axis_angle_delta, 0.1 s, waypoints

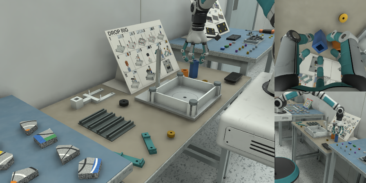R 540 -475 97, 0 0 -100, 52 86 0, 60, tips 0 -38 147, 36 -12 147, 22 31 147, -23 31 147, -36 -12 147. Base. Camera 36 642 471, 56 -71 -42, -79 -62 0

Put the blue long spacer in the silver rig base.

position: 0.0 -0.1 -0.6; rotation: -0.71 -0.71 0.01 0.1; gripper: 6.0; thumb: 0.0 0.0 -0.1; index: 0.0 0.0 0.0; middle: 0.0 0.1 0.0; ring: 0.0 0.0 0.0; little: 0.0 0.0 0.0
base: 0.0 0.0 0.0
